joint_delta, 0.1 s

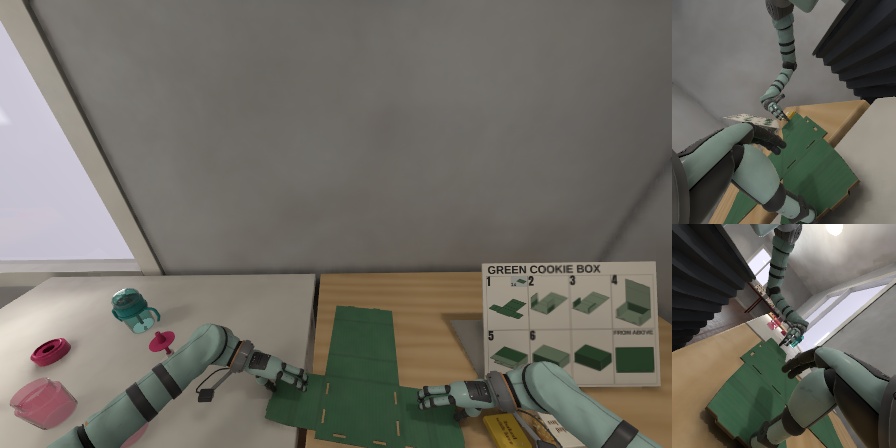R joints 25 54 -33 97 136 -67 -63, 408 -169 804, 1 45 -89, 1 89 45, 77, tips 11 -9 103, 18 81 105, 4 81 105. L joints 23 46 -24 95 131 -78 -56, 413 163 804, -1 -45 -89, 0 89 -45, 74, tips 10 6 104, 18 -81 105, 4 -81 106. Torso joints 231. Base. Camera 160 12 1382, 87 11 -48, 12 -99 -2

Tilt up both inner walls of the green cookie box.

R500491500494507498493484t502527501i500500500 L500491499494507498492485t502478501i500500500m500500500
